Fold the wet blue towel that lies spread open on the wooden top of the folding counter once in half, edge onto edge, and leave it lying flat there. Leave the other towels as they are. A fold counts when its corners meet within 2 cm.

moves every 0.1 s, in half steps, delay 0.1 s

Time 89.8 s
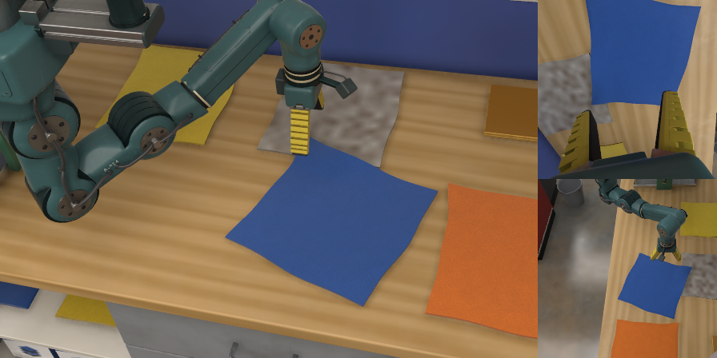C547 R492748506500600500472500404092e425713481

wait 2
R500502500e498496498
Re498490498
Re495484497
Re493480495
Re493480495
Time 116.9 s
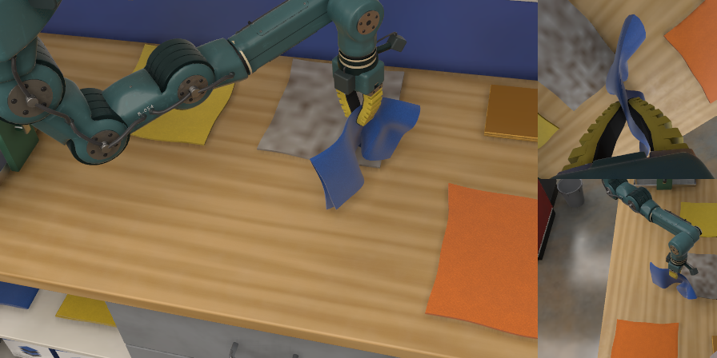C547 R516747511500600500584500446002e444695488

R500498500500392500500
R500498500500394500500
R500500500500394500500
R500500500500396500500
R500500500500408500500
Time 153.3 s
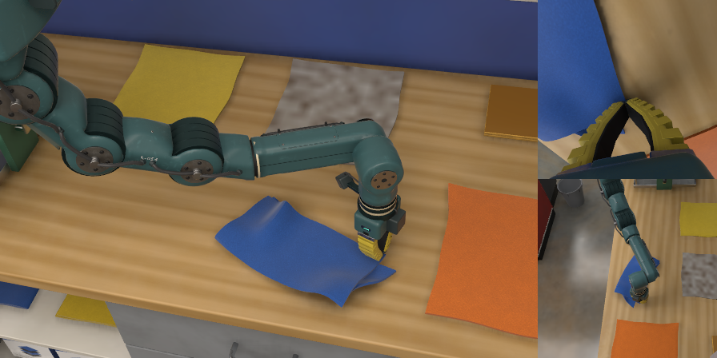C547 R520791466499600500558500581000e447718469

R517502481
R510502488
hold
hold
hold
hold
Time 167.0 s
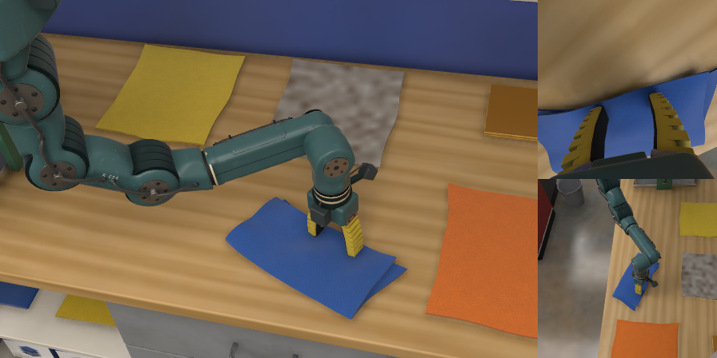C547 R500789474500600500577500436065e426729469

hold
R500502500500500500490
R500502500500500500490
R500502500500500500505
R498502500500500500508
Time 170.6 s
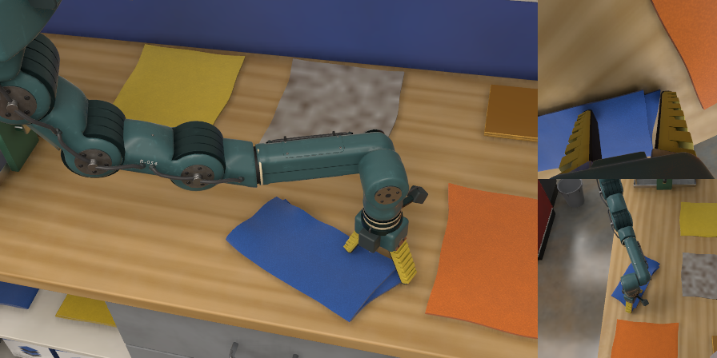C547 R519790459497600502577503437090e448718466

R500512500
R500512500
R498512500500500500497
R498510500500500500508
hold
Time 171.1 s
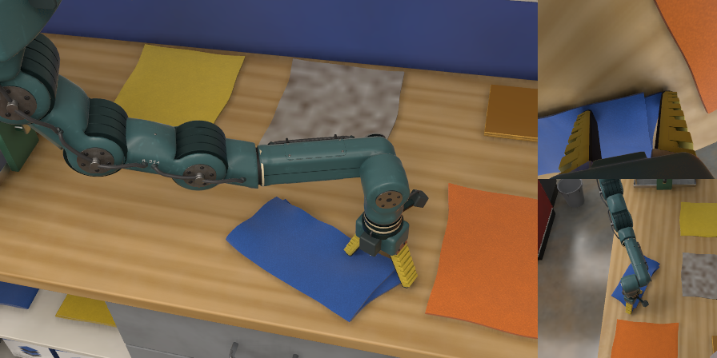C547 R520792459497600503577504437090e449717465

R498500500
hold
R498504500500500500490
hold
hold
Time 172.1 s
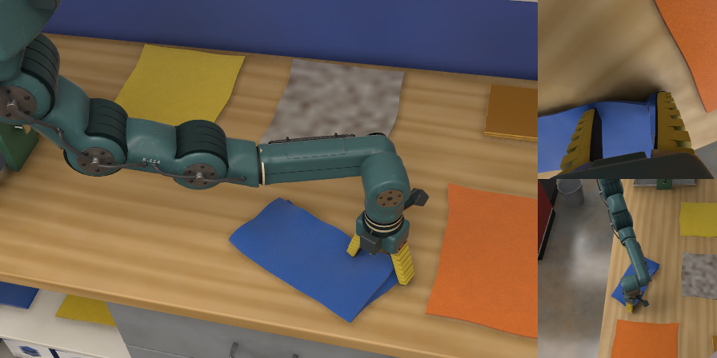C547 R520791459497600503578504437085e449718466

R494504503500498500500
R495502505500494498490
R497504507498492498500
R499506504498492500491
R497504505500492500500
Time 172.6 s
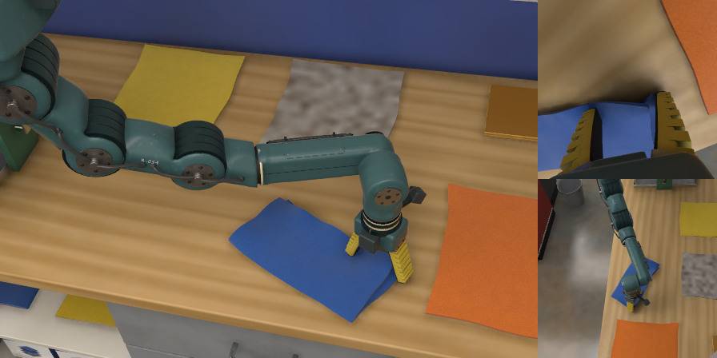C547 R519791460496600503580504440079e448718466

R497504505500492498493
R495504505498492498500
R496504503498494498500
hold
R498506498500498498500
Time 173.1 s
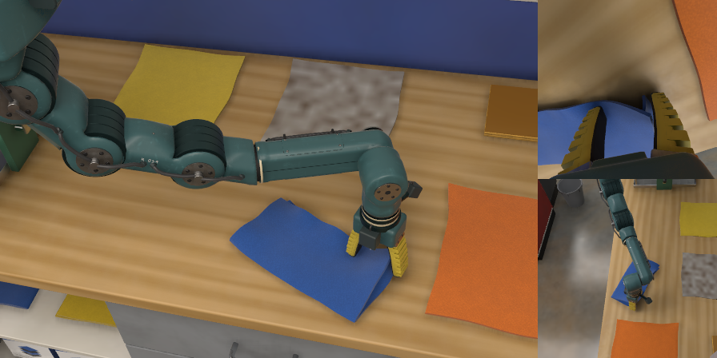C547 R518791462496600502584505446070e447718467

hold
hold
R500482498498500498503
R500462498498500498511
R505452493497504496500
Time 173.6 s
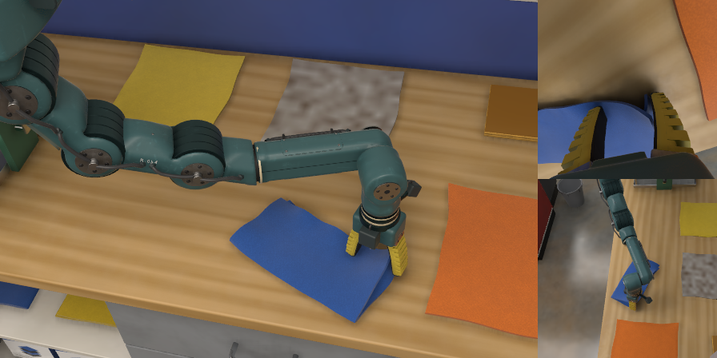C547 R518788461497600502584504446072e446718467

R508448489497506494500
R512454486497506494500
R514466486497506496500
R509482491
R503494495
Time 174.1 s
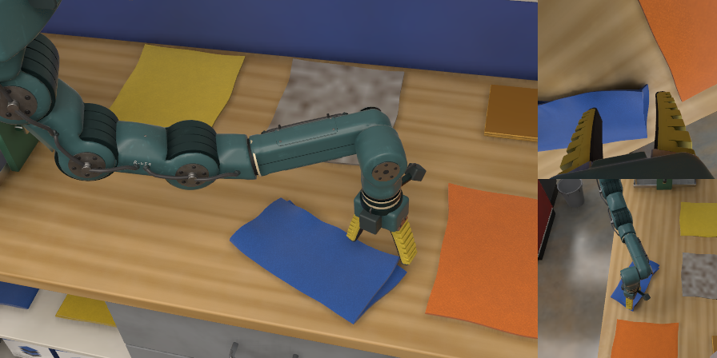C547 R521776458501600500581499442081e446717466

hold
hold
R512508500495500493460
R522518499490500487460
R523526494487500484460
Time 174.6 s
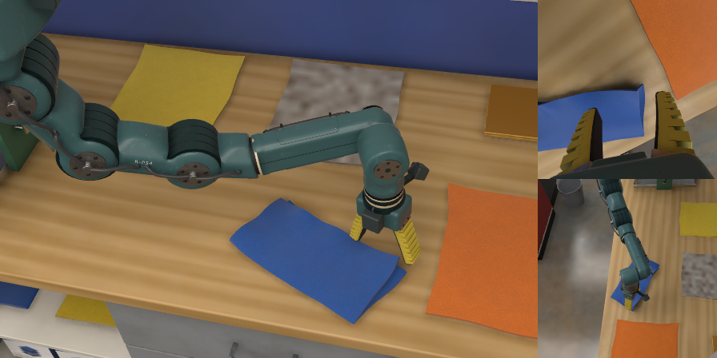C547 R523777458504600497581495442078e446717467

R523530490487500484460
R515534492492500489460
R515532492497500494460
R511530490498500498466
R507522493
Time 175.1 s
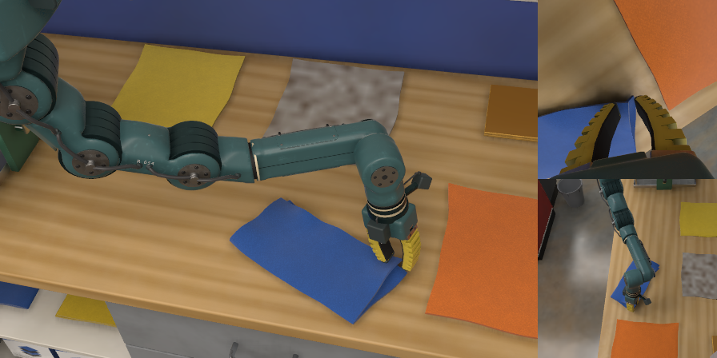C547 R528786455513599490580484443013e447719467

R502512498
hold
hold
R500502500
R500506500
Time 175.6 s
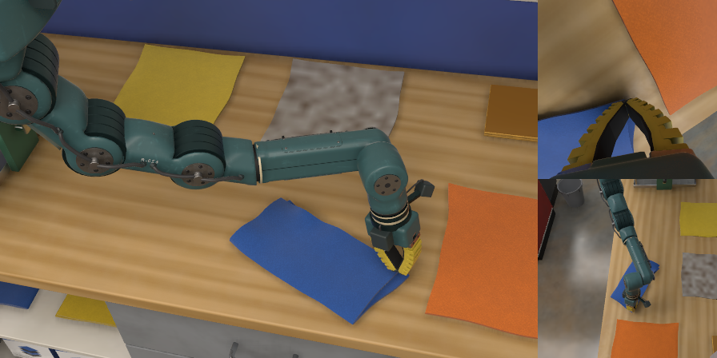C547 R528788455513599490580483443000e447719467

R500510500
R500512500
R500510500
R500510500
R500514500
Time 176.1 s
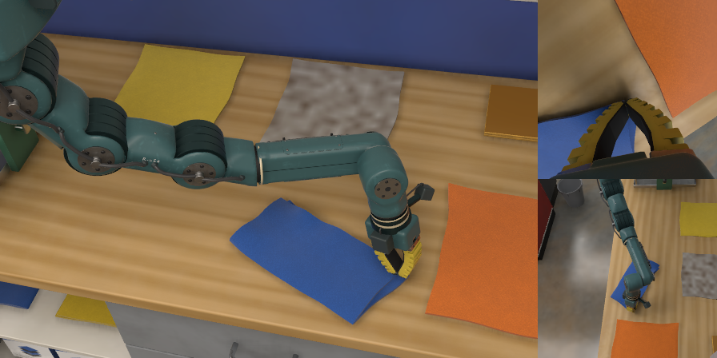C547 R529790455513599489580483443000e448718467

R500498500
hold
hold
hold
R498502500
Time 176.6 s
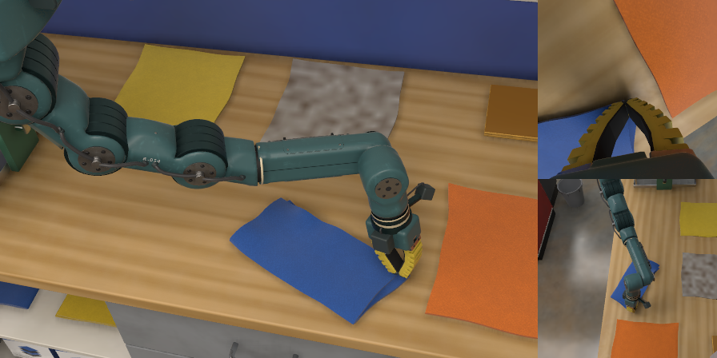C547 R529790455513599490580483443000e448718467

hold
R502502498
R512502496
R519502493
R523502492
R521502491
R521502491
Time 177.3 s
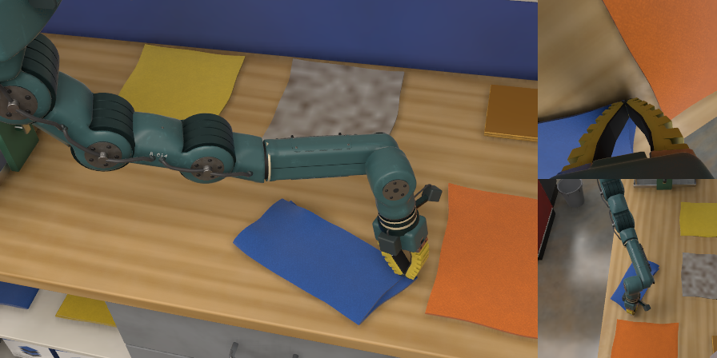C547 R533790454513599490580483443000e454713467

R517502493
R510500496
hold
hold
R502478500500500498540
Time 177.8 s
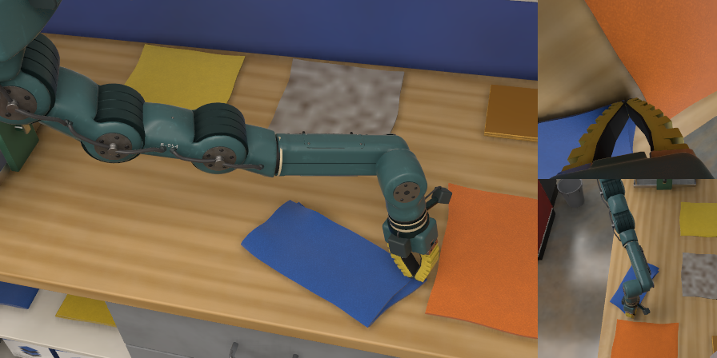C547 R535790452513599490580483443000e457710467

R498452500502500500540
R485442506505500503540
R472444513505500507540
R464456516505500507540
R464468516505500505540
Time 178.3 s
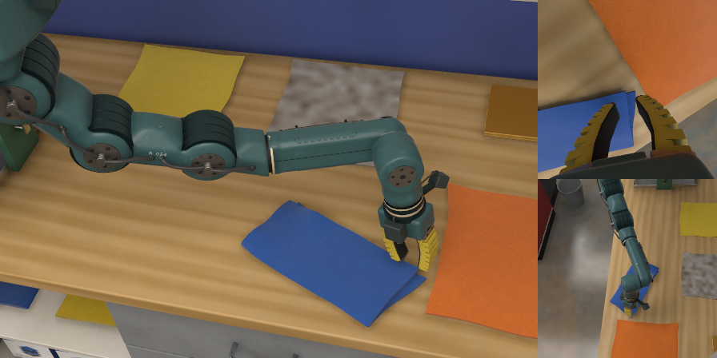C547 R531777454511599493581487442045e450714466

R475482508503500504528
R492494503
R500498500500500502500
R500500500
R496502503500500502506
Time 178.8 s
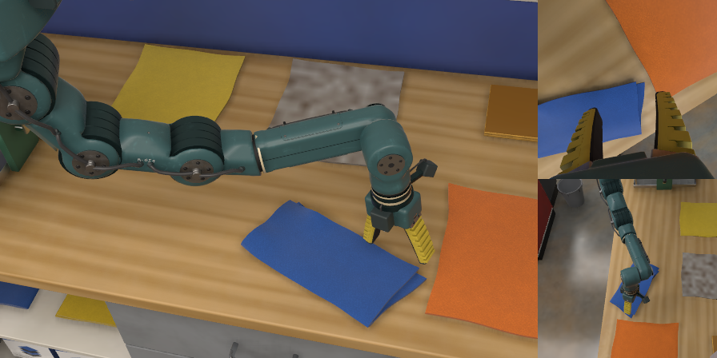C547 R527774456509599494581489442080e448715466

R475504522
R450506544502500502500
R432510557503500504500
R430508560503500506500
R427508564503500506500
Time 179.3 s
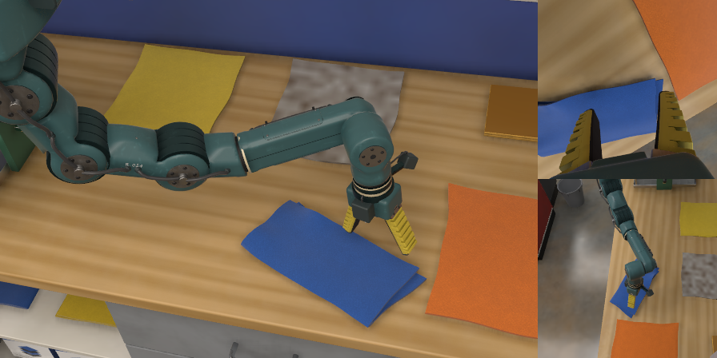C547 R516776465507600495581492442087e436723469

R425510564503500506500
R425510564503498508500
R427508562505500505500
R427508564505500505500
R427510562503500508500
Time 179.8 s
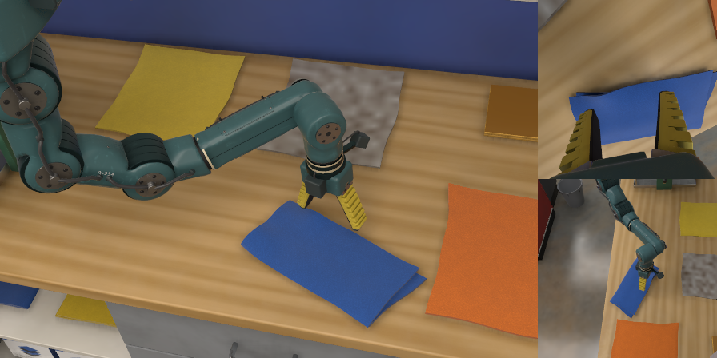C547 R496778483503600498581497442087e419729471

R440508554503500506500
R454506540503500504500
R473502522
hold
hold
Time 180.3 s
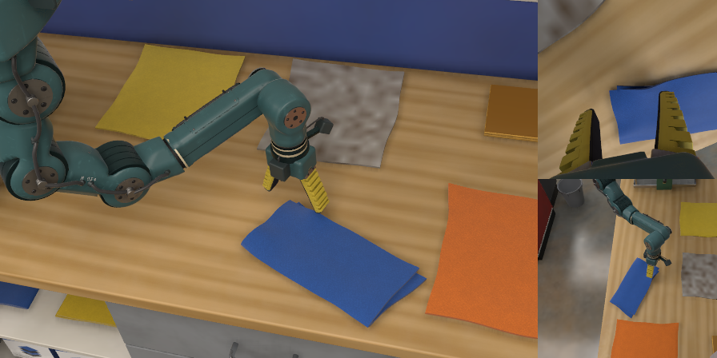C547 R483779494500600500581500442087e412730471

hold
R495516505494506491477
R491528509489514480500
R486532512486516476500
R489528510486514476500
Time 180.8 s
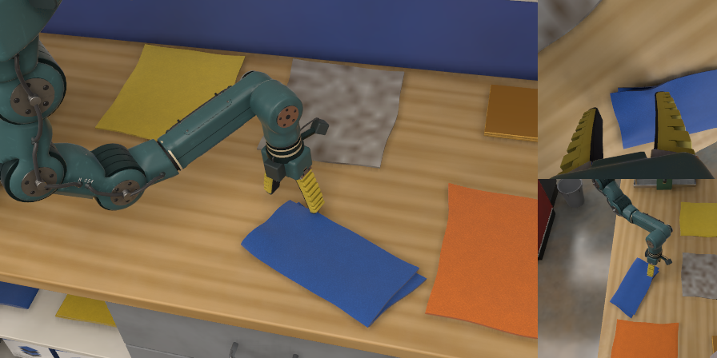C547 R482783495509599494577489437067e407733470

R495518505492508485500
R498506502
hold
hold
hold
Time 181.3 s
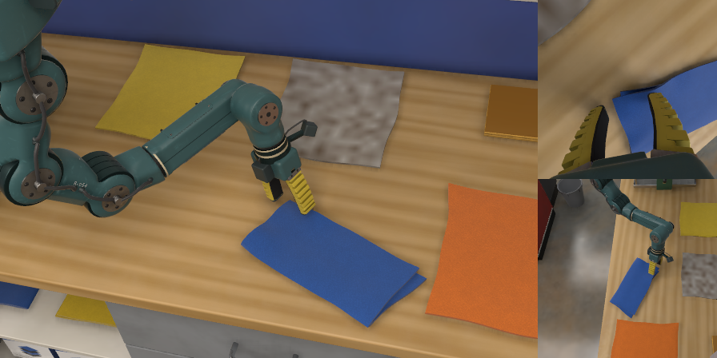C547 R481786496517598488572479434064e405734469

R500504500
R500510500
R500512500
R500512500
R500512498
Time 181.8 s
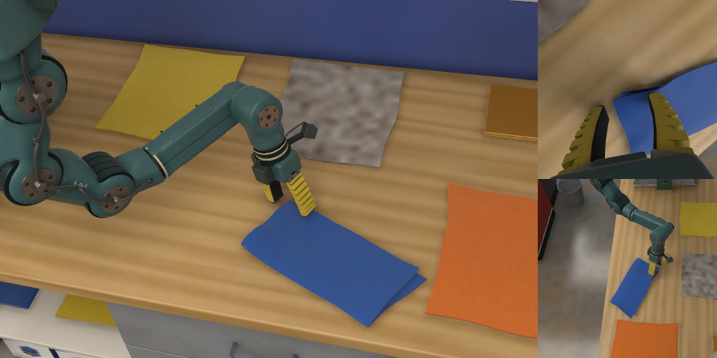C547 R481788496517598488572479434064e405734469

R500512498
R500510500
R500500500
hold
hold
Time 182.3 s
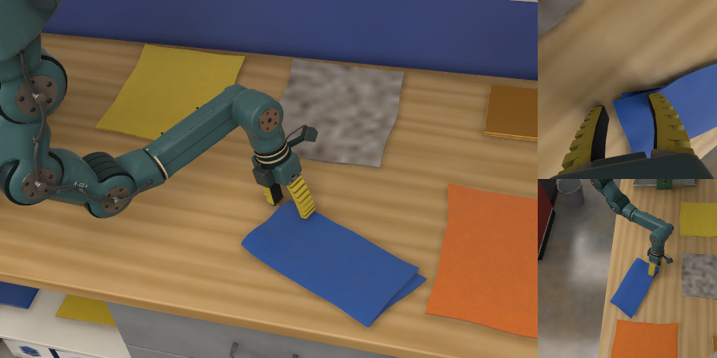C547 R481789496517598488572480434064e405734469

hold
hold
hold
R507500495
R515500490
R518500485
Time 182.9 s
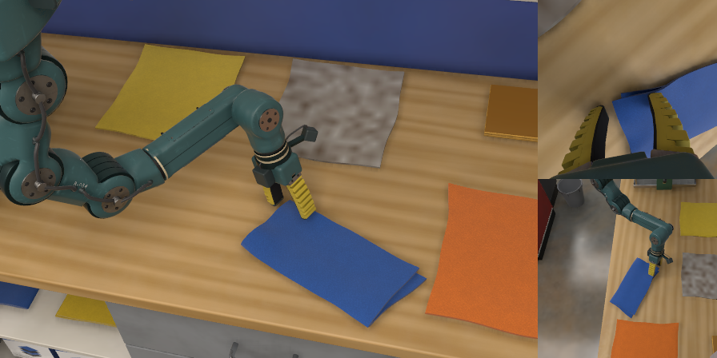C547 R481789495517598488572480434065e405734469

R516500487
R516500487
R514500488
R509500493
hold
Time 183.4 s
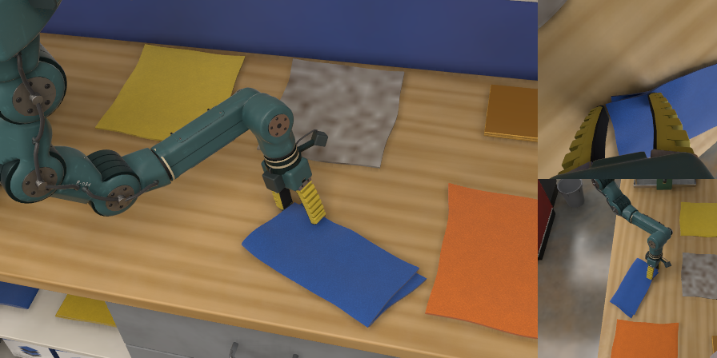C547 R486789492517598488572480434064e407734470

hold
R502478500503500506497
R508458497508500515496
R524468486515502520500
R532490475516502524500
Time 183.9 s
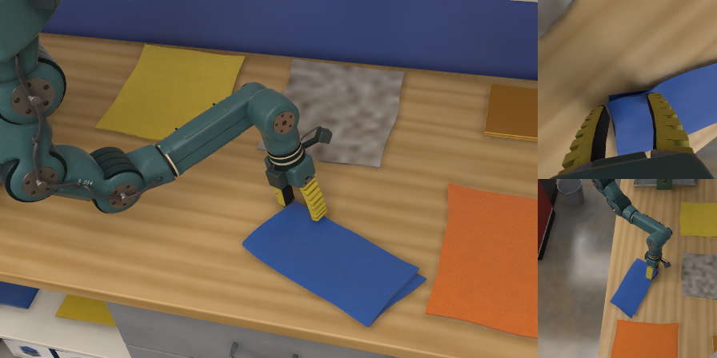C547 R487784491510599493573488433061e413731471

R529510477511502517500
R518522487
R505520493
R502506498500500500500
hold
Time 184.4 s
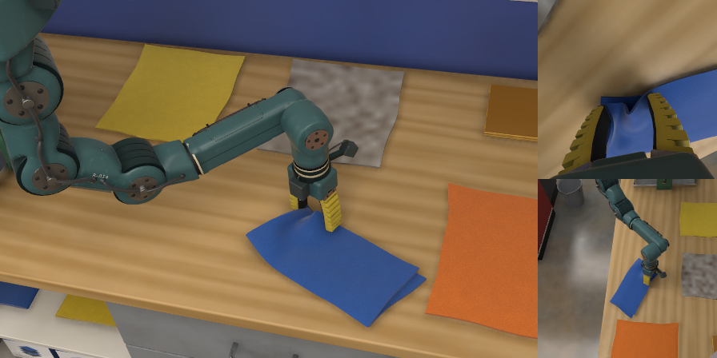C547 R493787487500600499573499432061e419730471

hold
hold
R500502502
R500506502
R500510500
R500512498
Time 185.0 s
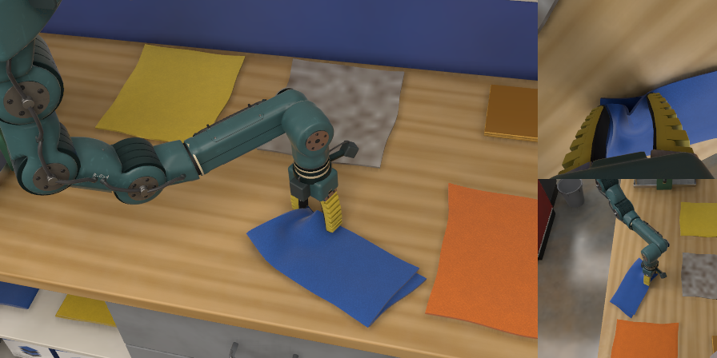C547 R493788487500600500573499432061e419730472

R500512498
R500512500
R500512500
R500500500
hold
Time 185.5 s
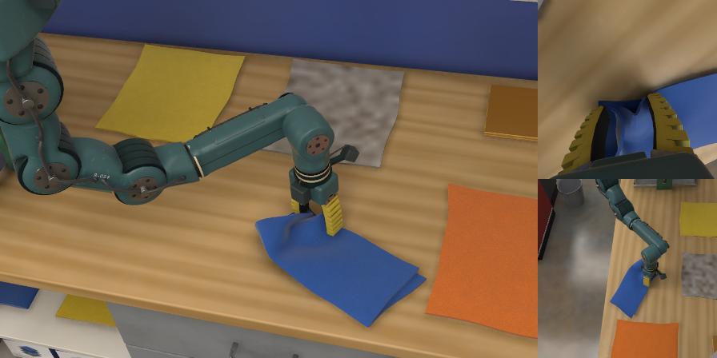C547 R493790487501600499573499432061e419730472

hold
hold
hold
hold
hold
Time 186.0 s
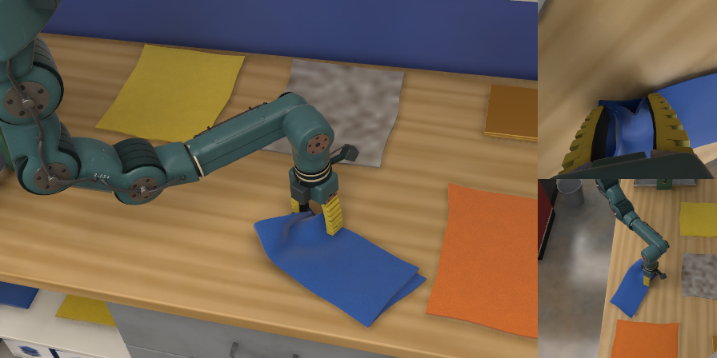C547 R493790487500600499573499432061e419730472

hold
R498504500
hold
R493504507
R484506517
R479504524
R478504526
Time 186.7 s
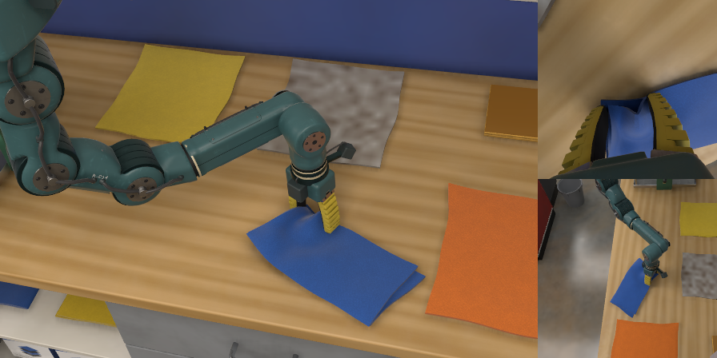C547 R490790490501600499573499432062e417731472

R478506526
R475506524
R475504524
R475504524502500502508
R484506517
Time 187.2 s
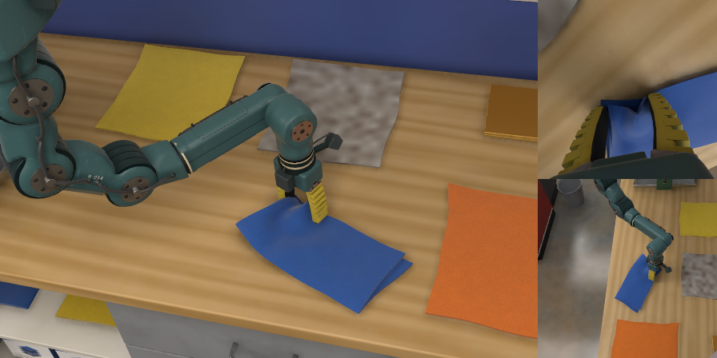C547 R485790497501600499573499432062e414732472

R494506503500500502514
R503504495
R505504493500500502507
R505506493
R505504493502500500507
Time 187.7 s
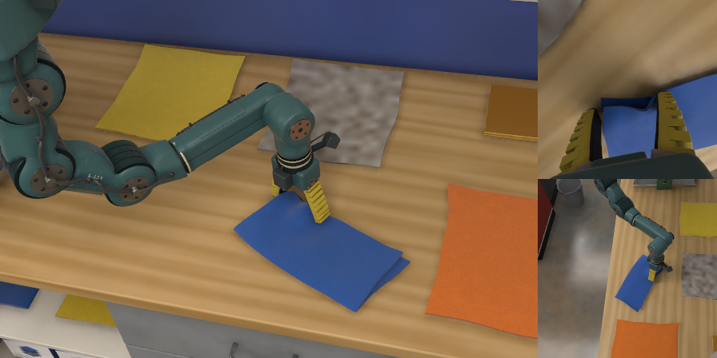C547 R485791496500600499573499432083e414732472

R505504493
R505504493
hold
R502502498
hold
hold
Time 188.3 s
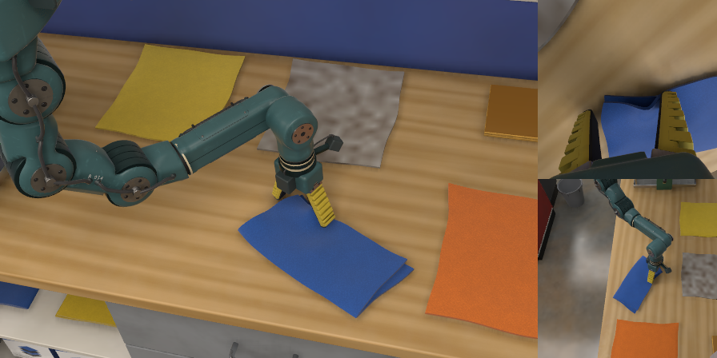C547 R486791495501600500573499432090e415732472

R500476500500500502474
R503454495
R521458480
R538478462
R555488451500502502500
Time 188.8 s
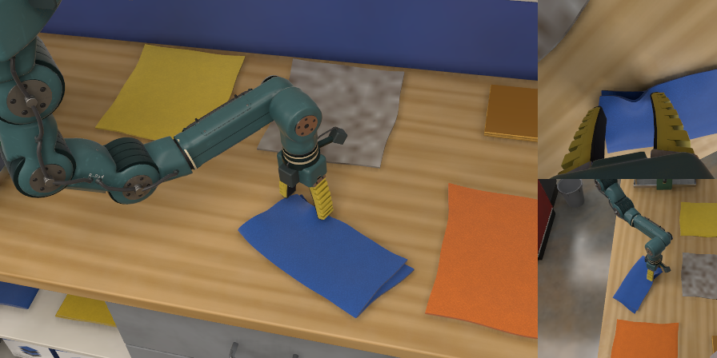C547 R491783491500600500573500432065e418730472

R557498449
R542516461498502498500
R523530478495502497500
R509524491
hold
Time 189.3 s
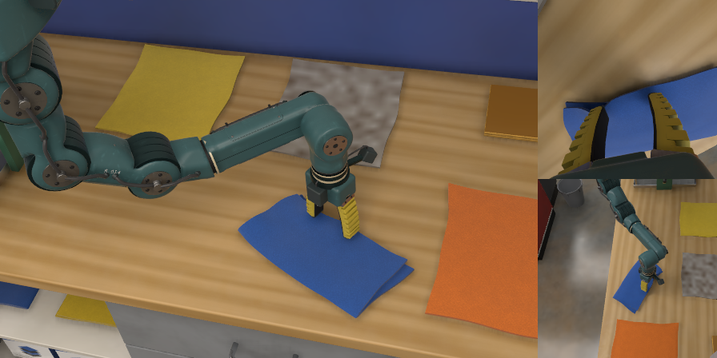C547 R500787482500600499572499431065e426728472

hold
hold
R500504502
R500508502
R500510500
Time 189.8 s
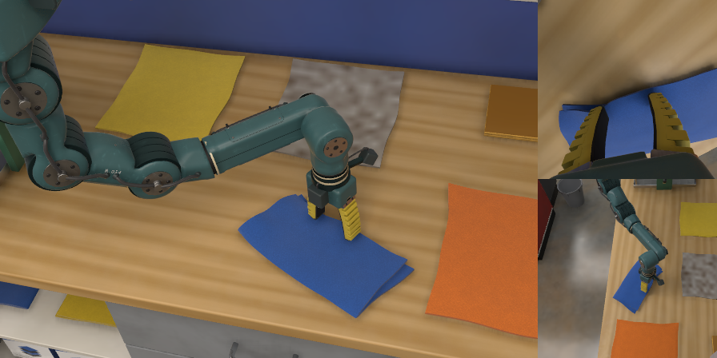C547 R501788482501600498572498431065e426728472

R500510500
R500512500
R500512500
R500500500500500500497
R500498500500500500508
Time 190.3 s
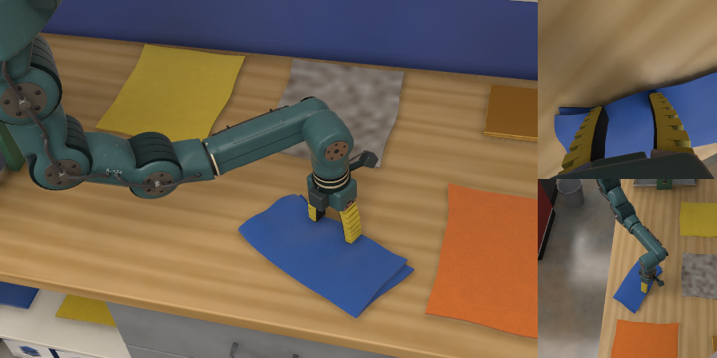C547 R501789482500600499572499431063e427728472

hold
hold
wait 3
R498504500500500498500
R498504498500500498506
R500504498
